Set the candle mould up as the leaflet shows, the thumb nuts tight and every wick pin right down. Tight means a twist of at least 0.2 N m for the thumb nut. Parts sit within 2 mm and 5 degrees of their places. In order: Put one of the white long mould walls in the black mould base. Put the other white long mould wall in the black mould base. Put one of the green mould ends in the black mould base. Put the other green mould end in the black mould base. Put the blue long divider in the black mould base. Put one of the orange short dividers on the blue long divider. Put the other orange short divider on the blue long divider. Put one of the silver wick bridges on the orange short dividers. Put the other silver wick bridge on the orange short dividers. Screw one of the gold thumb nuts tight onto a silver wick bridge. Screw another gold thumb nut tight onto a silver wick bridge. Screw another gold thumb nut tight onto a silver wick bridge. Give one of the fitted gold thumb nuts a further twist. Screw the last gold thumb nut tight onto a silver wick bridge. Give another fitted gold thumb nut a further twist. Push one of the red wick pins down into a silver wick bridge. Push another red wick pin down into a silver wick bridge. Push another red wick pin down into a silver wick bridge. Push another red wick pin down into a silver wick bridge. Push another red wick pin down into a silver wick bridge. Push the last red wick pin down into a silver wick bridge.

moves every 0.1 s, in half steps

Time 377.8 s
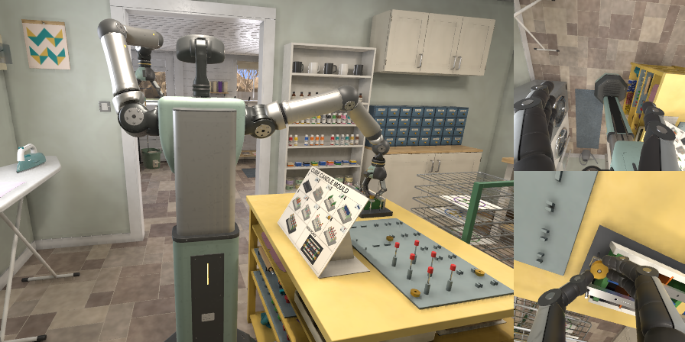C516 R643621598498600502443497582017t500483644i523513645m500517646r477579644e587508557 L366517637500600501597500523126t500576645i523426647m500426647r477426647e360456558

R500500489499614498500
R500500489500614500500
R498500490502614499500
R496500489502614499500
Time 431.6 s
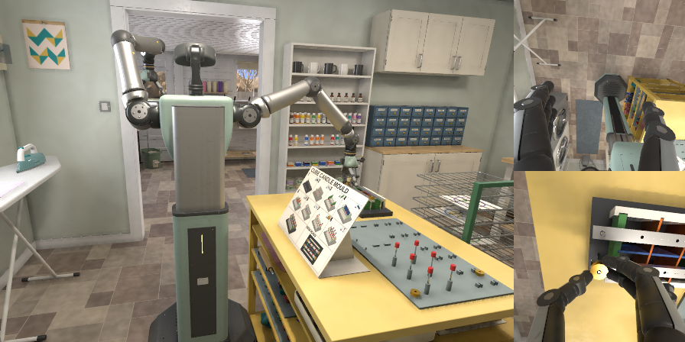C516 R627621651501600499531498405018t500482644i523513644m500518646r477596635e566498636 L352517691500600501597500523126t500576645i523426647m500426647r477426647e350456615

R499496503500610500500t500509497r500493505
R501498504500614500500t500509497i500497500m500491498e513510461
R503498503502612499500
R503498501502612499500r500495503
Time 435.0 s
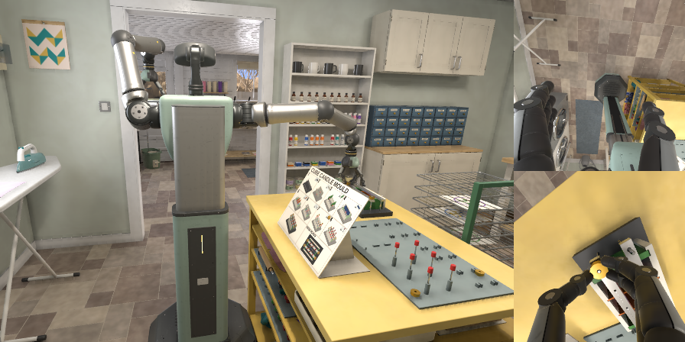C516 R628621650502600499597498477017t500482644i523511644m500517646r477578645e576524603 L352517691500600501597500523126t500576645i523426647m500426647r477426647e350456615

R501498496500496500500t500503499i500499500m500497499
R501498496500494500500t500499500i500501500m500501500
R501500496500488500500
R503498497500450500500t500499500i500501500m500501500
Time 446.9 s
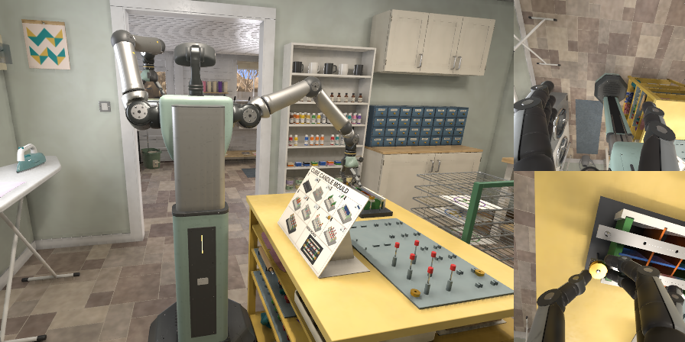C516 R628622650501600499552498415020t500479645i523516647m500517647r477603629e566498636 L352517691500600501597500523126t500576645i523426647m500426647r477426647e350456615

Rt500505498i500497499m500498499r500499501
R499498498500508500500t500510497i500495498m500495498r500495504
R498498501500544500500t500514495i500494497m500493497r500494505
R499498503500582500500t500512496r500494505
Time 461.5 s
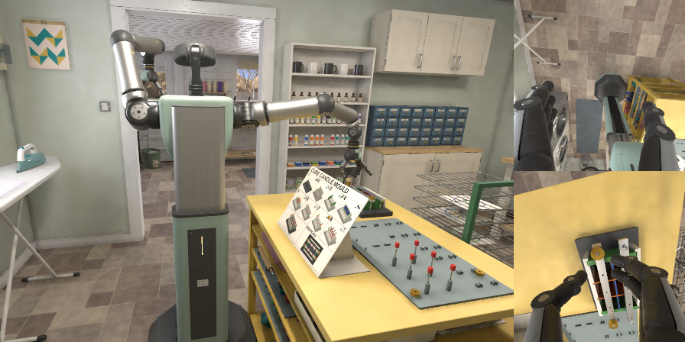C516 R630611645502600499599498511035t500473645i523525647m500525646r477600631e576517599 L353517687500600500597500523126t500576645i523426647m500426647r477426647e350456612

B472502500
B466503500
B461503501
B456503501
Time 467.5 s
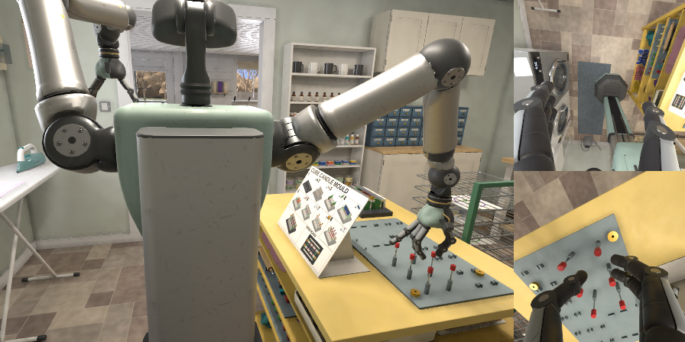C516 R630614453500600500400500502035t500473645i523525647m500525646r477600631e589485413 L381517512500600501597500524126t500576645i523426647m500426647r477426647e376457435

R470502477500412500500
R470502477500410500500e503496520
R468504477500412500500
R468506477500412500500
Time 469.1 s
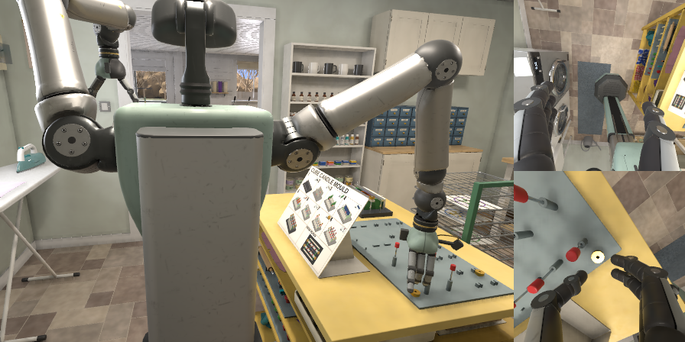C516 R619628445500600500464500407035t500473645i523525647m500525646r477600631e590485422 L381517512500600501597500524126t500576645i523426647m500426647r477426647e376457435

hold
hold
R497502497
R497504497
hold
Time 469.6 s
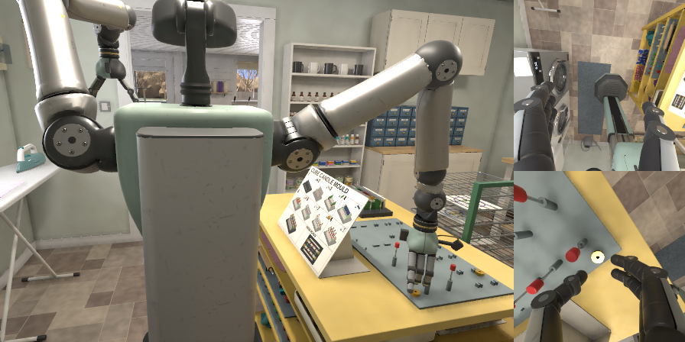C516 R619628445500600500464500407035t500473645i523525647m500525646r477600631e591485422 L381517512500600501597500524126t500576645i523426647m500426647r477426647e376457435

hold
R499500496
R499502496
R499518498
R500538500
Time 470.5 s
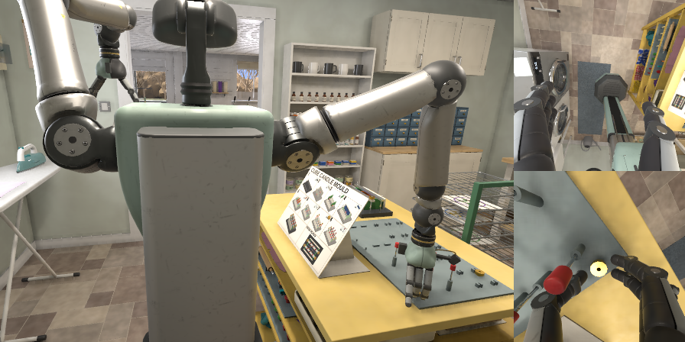C516 R620640445499600500464499407035t500473645i523525647m500525646r477600631e597495425 L382517512500600501597500524126t500576645i523426647m500426647r477426647e376457435

R496514495
hold
R497502497
hold
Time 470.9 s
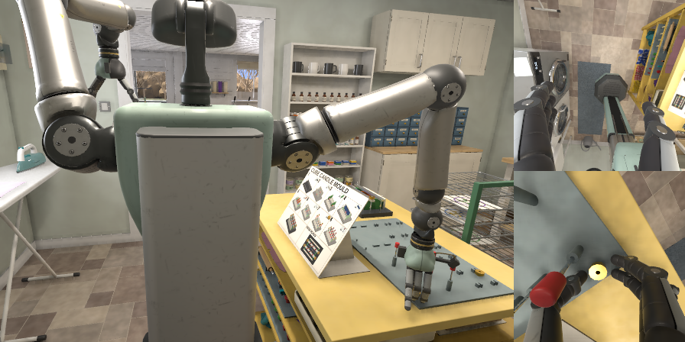C516 R619642445500600500464499407035t500473645i523525647m500525646r477600631e598496426 L381517512500600501597500524126t500576645i523426647m500426647r477426647e376457435

Rt500501500i500499500m500499500r500502498
Rt500505500i500495500m500496500
Rt500508500i500492500m500492500
Rt500511500i500489500m500489500
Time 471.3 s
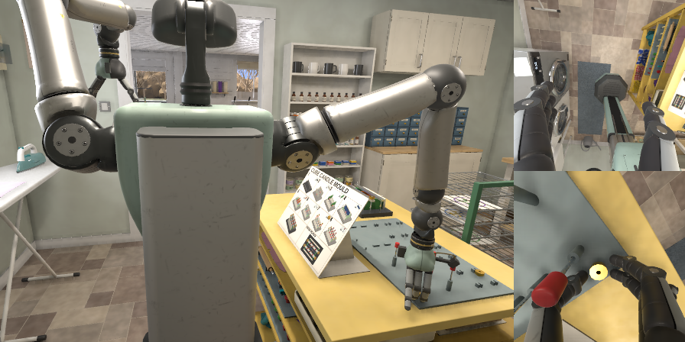C516 R619642445500600500464500407030t500474645i523522647m500522646r477599632e598496426 L381517512500600501597500524126t500576645i523426647m500426647r477426647e376457435

Rt500503500i500499500m500499500
Rt500507498i500496499m500496499r500501499
Rt500512496i500493497m500493497r500498502
R498502494t500514495i500491497m500491497r500495504
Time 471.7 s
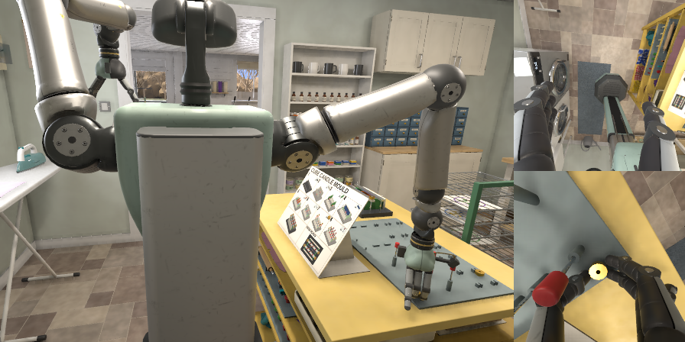C516 R619642445500600500464500407019t500480644i523516646m500517646r477598633e598496426 L381517512500600501597500524126t500576645i523426647m500426647r477426647e376457435

R499498496t500509497i500494498m500494498r500493505
R499488496t500505499i500498500r500493505
R497474497r500494504
R497460499r500493504
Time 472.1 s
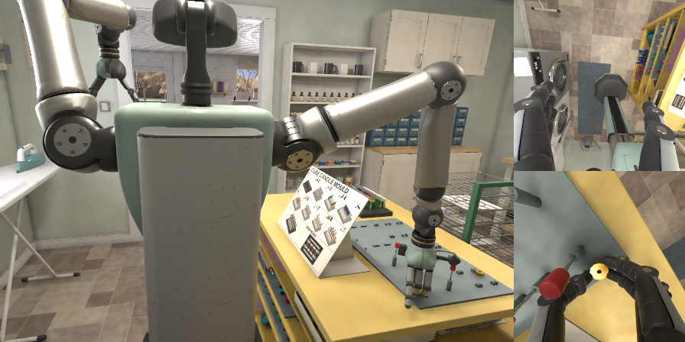C516 R620639445500600499464499407017t500482644i523514645m500517646r477591639e596494425 L382517512500600501597500524126t500576645i523426647m500426647r477426647e376457435

R497450499t500506498
R497436499i500497499m500493498r500495503
R497426497r500494503
R497424497
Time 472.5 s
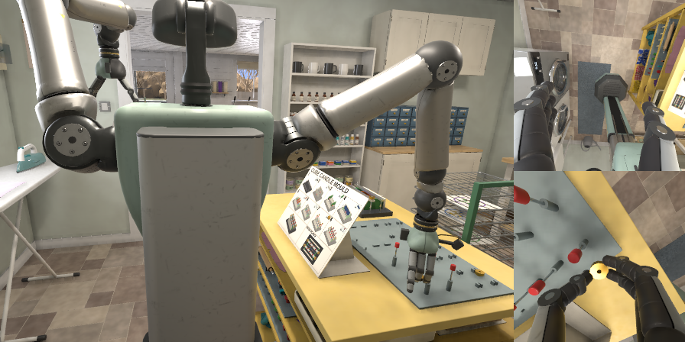C516 R619626445500600499464499407017t500482644i523514646m500517646r477584642e590483422 L381517512500600501597500524126t500576645i523426647m500426647r477426647e376457435

R497430497
R499446496r500497501e487484494
R499466498r500497501
R499482498
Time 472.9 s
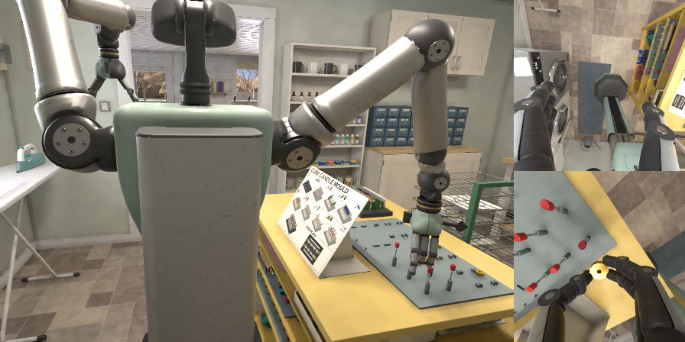C516 R619614445500600499464499407017t500482644i523514646m500517646r477579644e583475419 L381517512500600501597500524126t500576645i523426647m500426647r477426647e376457435

hold
hold
hold
hold
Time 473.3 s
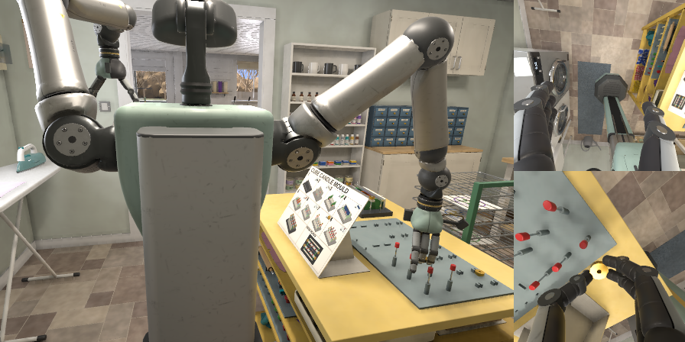C516 R619613445499600499464499407017t500482644i523514646m500517646r477578645e582475419 L381517512500600501597500524126t500576645i523426647m500426647r477426647e376457435

B503500500
B509499500
B517498500
B524497500
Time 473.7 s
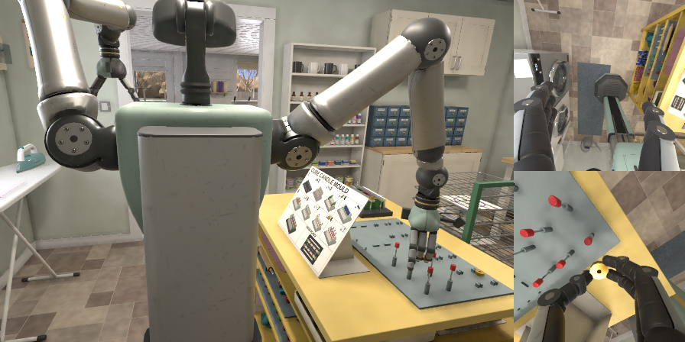C516 R619613449499600500464500407017t500482644i523514646m500517646r477578645e581475422 L381517516500600501597500524126t500576645i523426647m500426647r477426647e375457439

B530497500
B537496500
B542495499
B547495499
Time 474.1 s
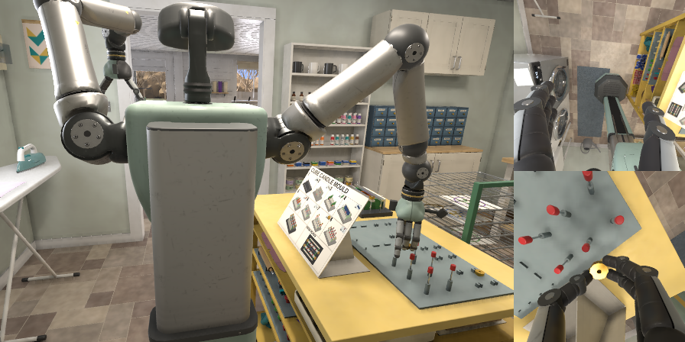C516 R617613466499600500464499407017t500482644i523514646m500517646r477578645e580475437 L379517533500600501597500524126t500576645i523426647m500426647r477426647e373457454

B553494500
B556494500
B560493500
B563493500
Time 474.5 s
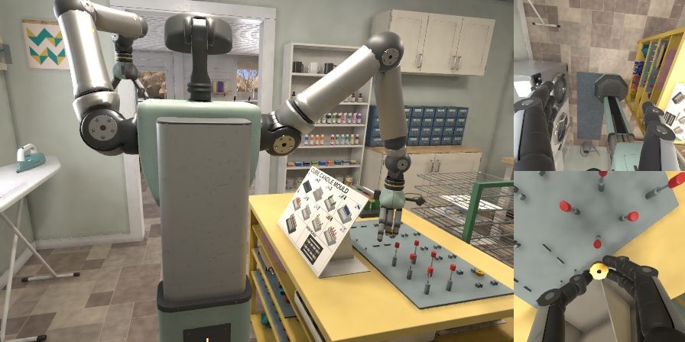C516 R613613491499600499464499407017t500482644i523514646m500517646r477578645e576475461 L375517558500600501597500524126t500576645i523426647m500426647r477426647e370457478

B563493500
B565493499
B566493499
B564493500
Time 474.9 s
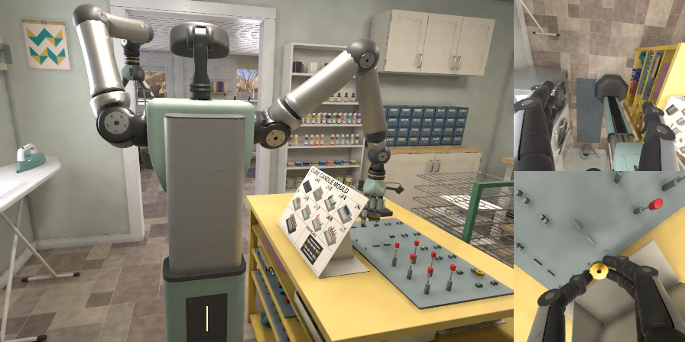C516 R609613519500600499463499407017t500482644i523514646m500517646r477578645e573475489 L371518587501600500597499523126t500576645i523426647m500426647r477426647e366456506

B564493500
B560494500
B556494499
B553493499
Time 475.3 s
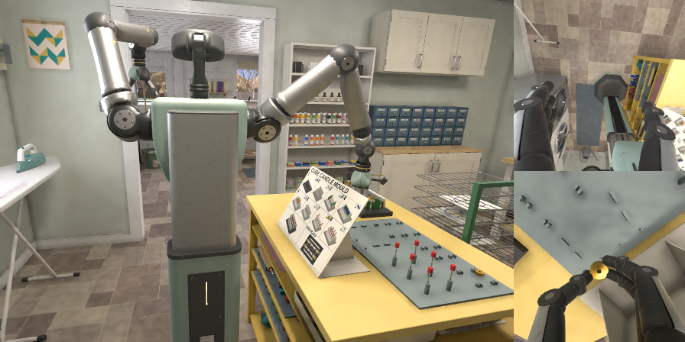C516 R606613544499600499463499407017t500482644i523514646m500517646r477578645e570476515 L369517612500600501597500523126t500576645i523426647m500426647r477426647e363455530

B550494500
B545495500
B539496500
B533497500
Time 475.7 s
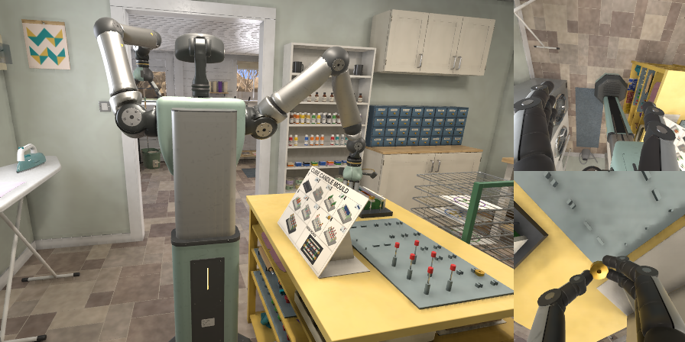C516 R603613563500600499463499407017t500482644i523514646m500517646r477578645e567476534 L365518632500600500597500523126t500576645i523426647m500426647r477426647e361456550

B526498500
B519498500
B511498500
hold
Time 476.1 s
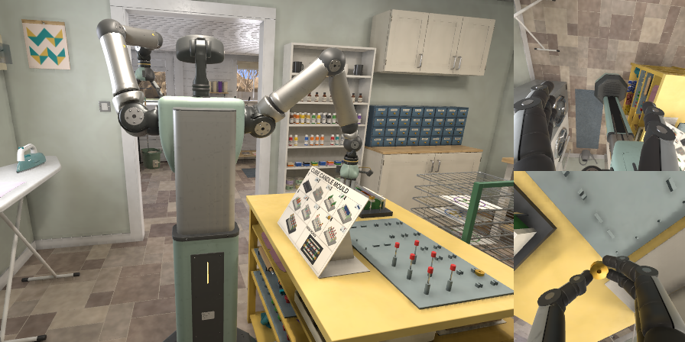C516 R603613570499600499463499407017t500482644i523514646m500517646r477578645e566476543 L365517638500600501597500523126t500576645i523426647m500426647r477426647e359455558

hold
hold
hold
hold
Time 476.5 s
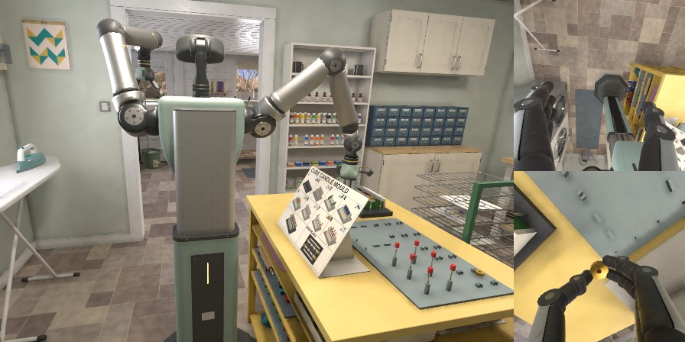C516 R603613569499600500463499407017t500482644i523514646m500517646r477578645e566476543 L365517637500600501597500523126t500576645i523426647m500426647r477426647e360456559

hold
hold
hold
hold
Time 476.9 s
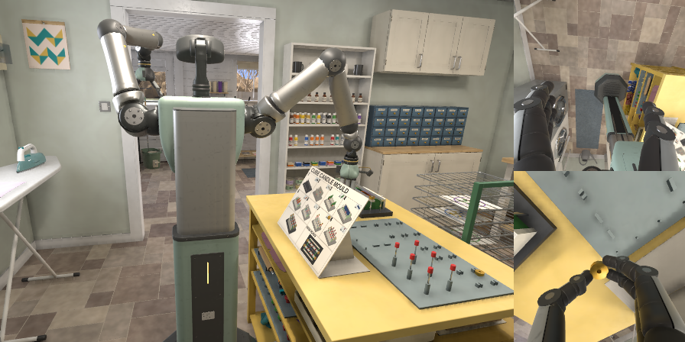C516 R603613570499600499463499407017t500482644i523514646m500517646r477578645e566476543 L365517638500600501597500523126t500576645i523426647m500426647r477426647e360456559

hold
R516498509500488500500 L499502496
R540496522500474500500
R566494535500458500500
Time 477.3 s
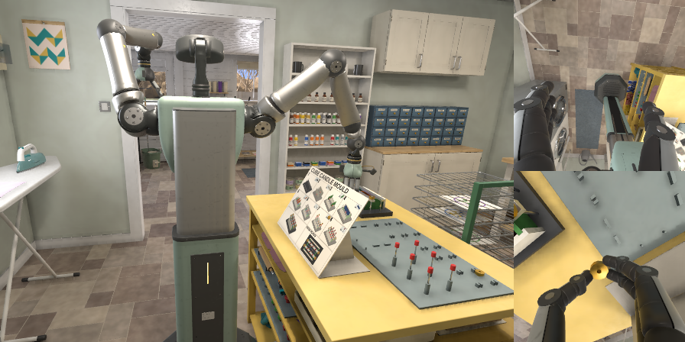C516 R609612573499600499476499403017t500482644i523514646m500517646r477578645e568477546 L365517638500600501597500523126t500576645i523426647m500426647r477426647e360456559

R583494546500446500500
R593492551502438499500i500496498
R598490554502434499500t500507498i500495498m500492498
R601488555502434499500t500508498i500494498m500491498
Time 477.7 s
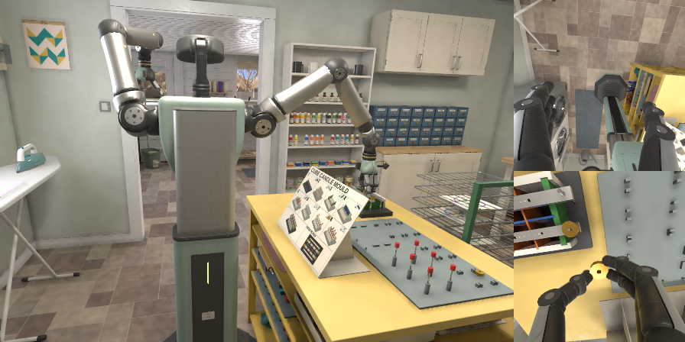C516 R630611585499600500522500402017t500482644i523513645m500517646r477578645e573482558 L365517638500600501597500523126t500576645i523426647m500426647r477426647e360456559

R598490552500436500500t500509497m500491497
R585492546499442498500m500491497
R572496540501452497500m500491497
R558504532501460497500
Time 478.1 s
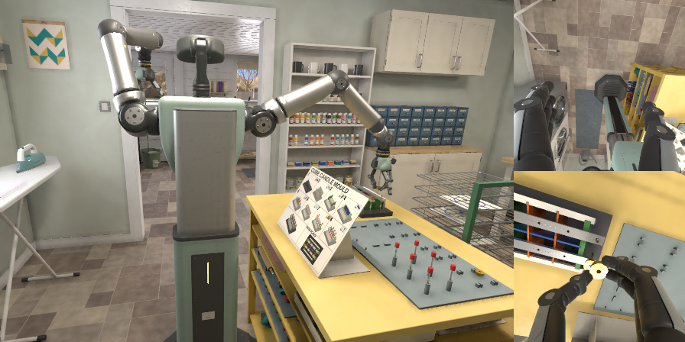C516 R648610595499600500559500419017t500482645i523513645m500516646r477578645e579492571 L365517638500600501597500523126t500576645i523426647m500426647r477426647e360456559

R547514523502468499500t500508497i500496498m500492497r500499500
R528522513502480499500t500506498i500497499m500493498
R515524505501490497500
R502516499499496498500
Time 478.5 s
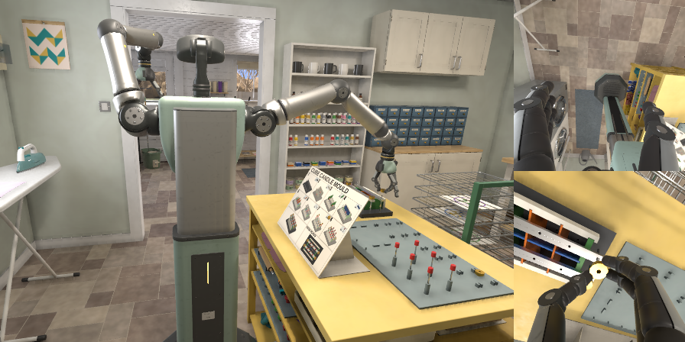C516 R654614598499600500569500427017t500482645i523513645m500516646r477577645e582501575 L365517638500600501597500523126t500576645i523426647m500426647r477426647e359456559

hold
R497498497
hold
hold
hold
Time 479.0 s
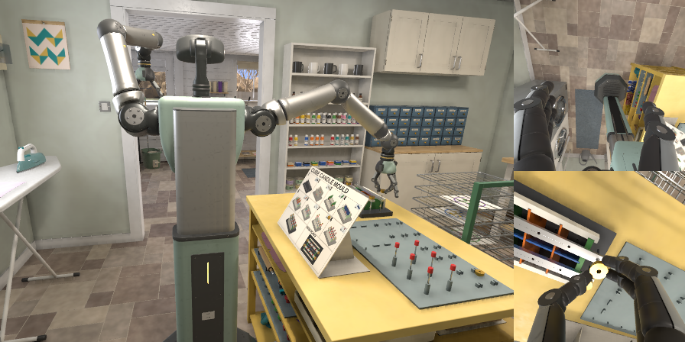C516 R654615598499600500569500428017t500482645i523513645m500516646r477577645e582502576 L365517638500600501597500523126t500576645i523426647m500426647r477426647e360456559

R497508497
R495516498
R495516498
R497512497502500499500
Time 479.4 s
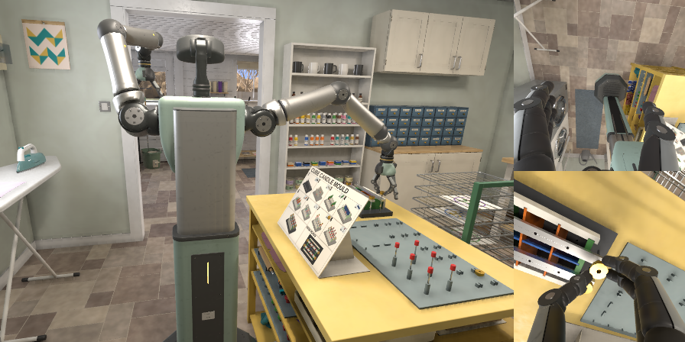C516 R653617598499600500569500428017t500482645i523513645m500516646r477577645e583503576 L365517638500600501597500523126t500576645i523426647m500426647r477426647e360456559

R497510497
R497508497
R497504497
hold
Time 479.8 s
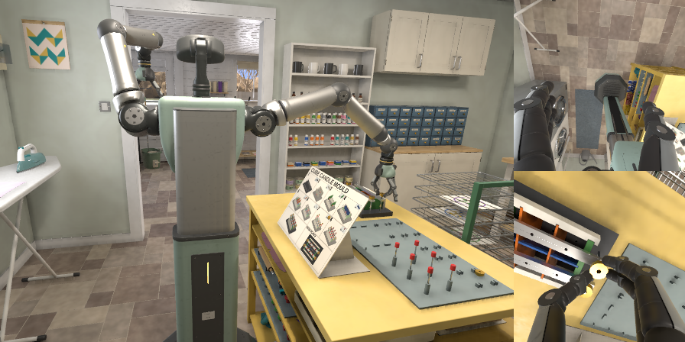C516 R653619598499600500569501427017t500482645i523513645m500516646r477577645e583505576 L365517638500600501597500523126t500576645i523426647m500426647r477426647e360456559

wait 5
R497498497
hold
hold
R497502497
R497506497
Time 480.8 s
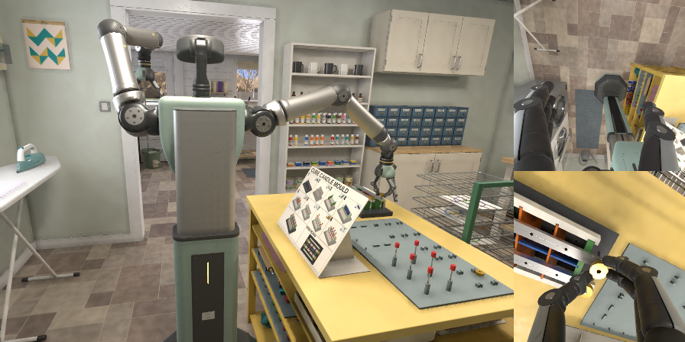C516 R653620598499600500569501427017t500482645i523513645m500516646r477577645e583505576 L365517638500600501597500523126t500576645i523426647m500426647r477426647e360456559

R497510497
R499508496
R499504496
R497500497500506500500
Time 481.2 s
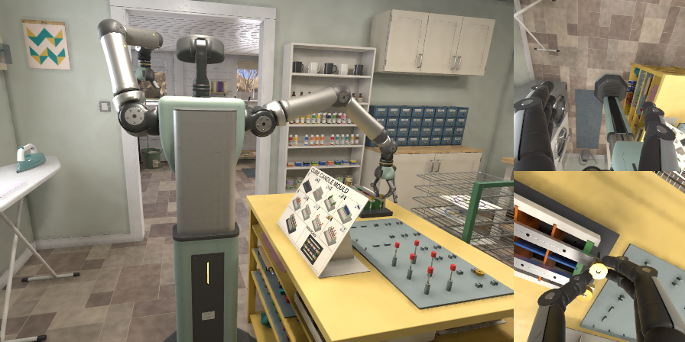C516 R653621598499600500568501427017t500481645i523513645m500516646r477577645e584506576 L365517638500600501597500523126t500576645i523426647m500426647r477426647e360456559

R496498501500540500500
R495498504503578501500
R494498506502596499500 L498502494
R496498506502600499500t500508497m500492497
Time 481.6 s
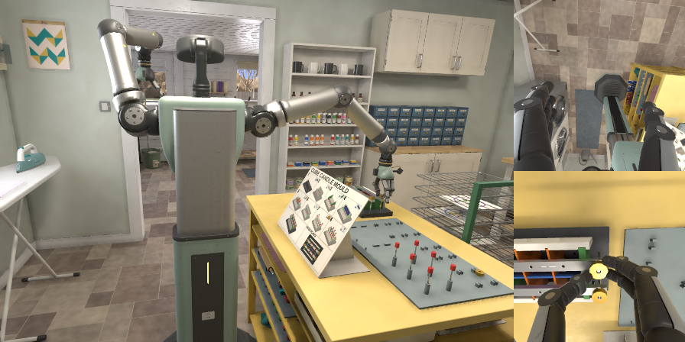C516 R653621600499600501518501402017t500482645i523513645m500516646r477577645e584507573 L365517638500600501597500523126t500576645i523426647m500426647r477426647e359456559

R498498507500600500500t500509497m500491497
R498498507500598500500t500510496i500496498m500490496e512546504
R500498506500600500500t500510497
R502498506500594500500t500509497
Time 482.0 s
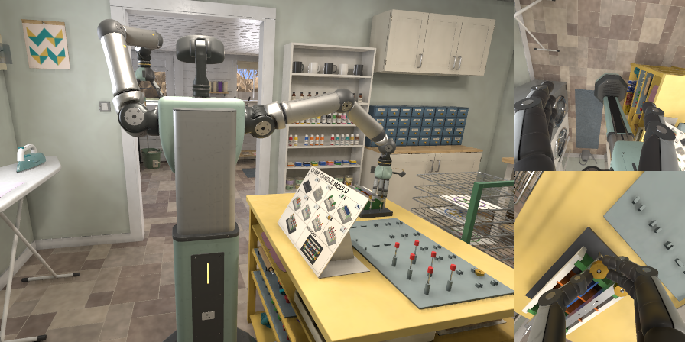C516 R653621601499600501446500416016t500483645i523513645m500517646r477577645e586510569 L365517638500600501597500523126t500576645i523426647m500426647r477426647e360456559

R501498502500558500500i500495499
R497498499502520499500
R497498499
hold
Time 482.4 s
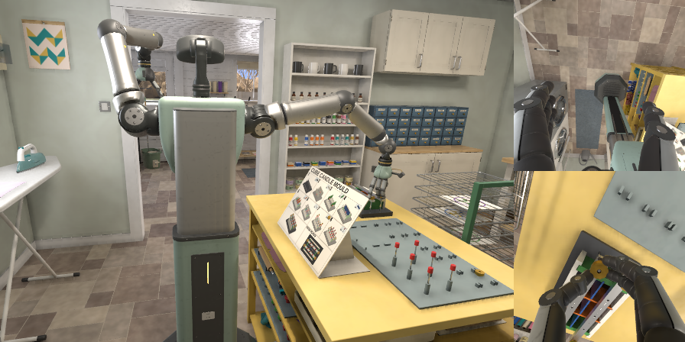C516 R653621602499600501432500426016t500483645i523513646m500517646r477577645e587512568 L365517638500600501597500523126t500576645i523426647m500426647r477426647e360456559

R497498499500504500500
R499496498500540500500
R504496499500578500500
R506496498500596500500
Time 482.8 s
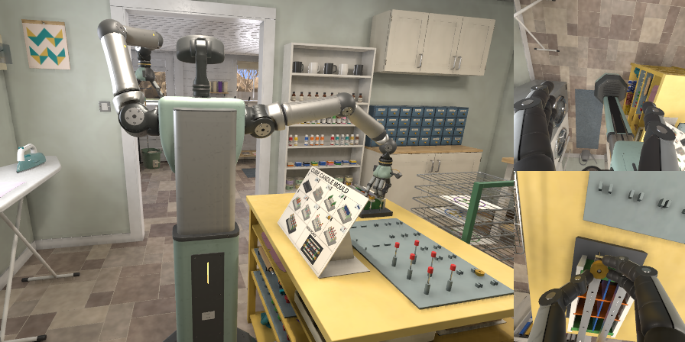C516 R654621602499600501410499457016t500483645i523513646m500517646r477577645e587514568 L365517638500600501597500523126t500576645i523426647m500426647r477426647e360456559

R503496497499598498500
R504496494499600498500
R504496494500600500500
R504496492500600500500
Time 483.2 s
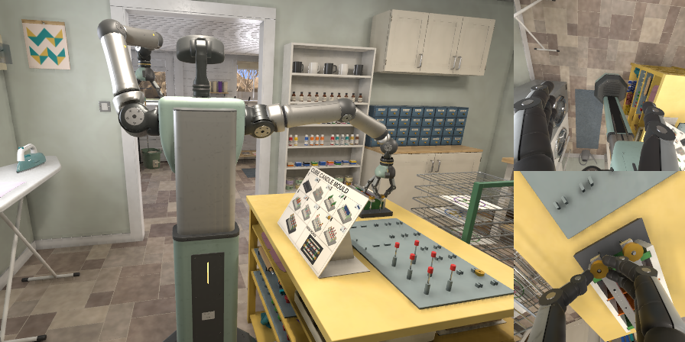C516 R655621602499600501405499530016t500483645i523513646m500517646r477577645e588520568 L365517638500600501597500523126t500576645i523426647m500426647r477426647e360456559

R501496491500594500500
R499496492499560498500
hold
hold
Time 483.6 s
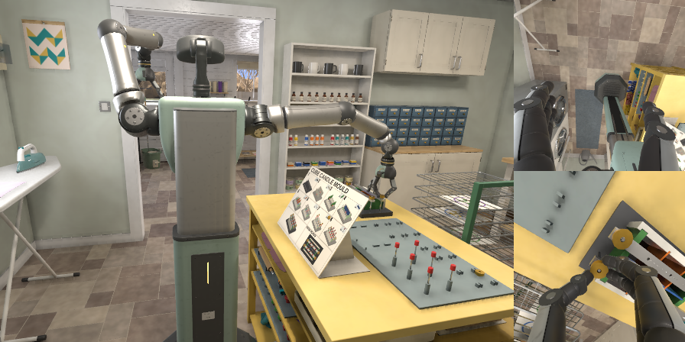C516 R656621602499600501422499562016t500483645i523513646m500517646r477577645e589523569 L365517638500600501597500523126t500576645i523426647m500426647r477426647e360456559

hold
R497496491500540500500
R498496488500582500500
R497496486500598500500
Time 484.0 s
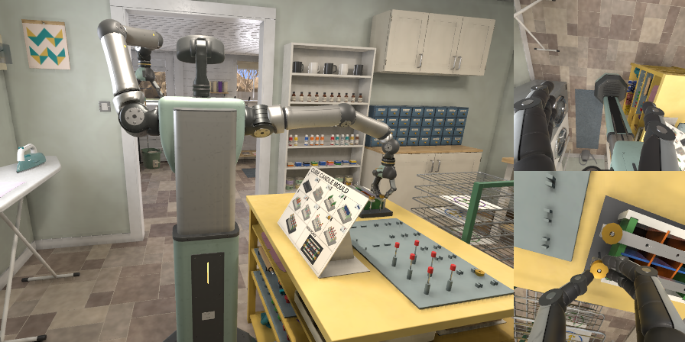C516 R657621601498600501451499587016t500483645i523513646m500517646r477577645e589525569 L365517638500600501597500523126t500576645i523426647m500426647r477426647e360456559

R495496485500600500500
R494496483500600500500
R492496484500602500500
R490496484499600498500
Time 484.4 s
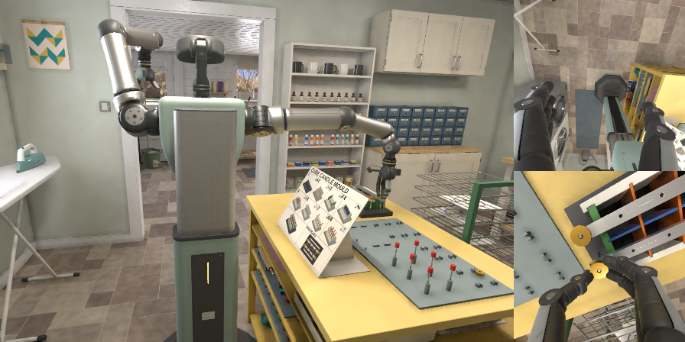C516 R657621599498600501523499597016t500483645i523514646m500517646r477577645e589528568 L365517638500600501597500523126t500576645i523426647m500426647r477426647e360456559

R490496484499592498500t500508497i500494497m500489496
R490496489500560500500
hold
hold
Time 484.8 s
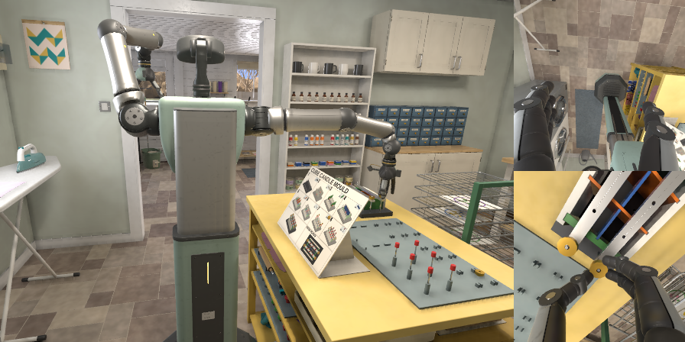C516 R657621599499600502556499583016t500482645i523513645m500516646r477577645e589529566 L365517638500600501597500523126t500576645i523426647m500426647r477426647e360456559

hold
R488498490500540500500e496512531
R485498488500582500500e497510522
R485498488500600500500e497506520
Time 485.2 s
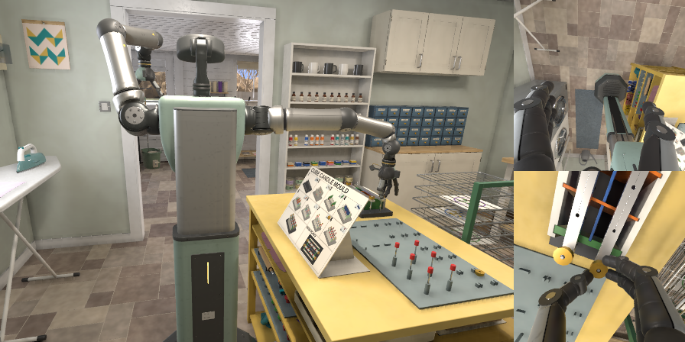C516 R656621598499600501583500555016t500482645i523513645m500516646r477577645e590529565 L365517638500600501597500523126t500576645i523426647m500426647r477426647e359455559

R484498491500600500500e497504520
R485498493500598500500e498510524
R485498493500602500500e500512523
R483498495500602500500
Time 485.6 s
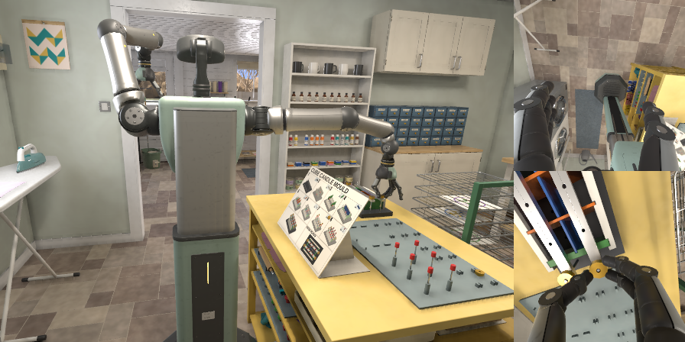C516 R655621597500600501599500484016t500482645i523513645m500515646r477577645e590528561 L365517638500600501597500523126t500576645i523426647m500426647r477426647e359456559

R484498497500594500500
R487498498503560501500
hold
R492498496500502500500
